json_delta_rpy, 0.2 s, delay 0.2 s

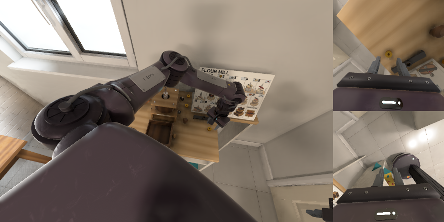R 365 -341 212, 0 0 -100, -99 -17 0, 26. L 543 71 65, 0 0 -100, 16 99 0, 46. Base. Head 43 56. Camera 109 46 719, 41 38 -83, 68 -74 0

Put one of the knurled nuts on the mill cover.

{"left": {"position": {"x": 0.2, "y": 0.4, "z": -15.3}}}
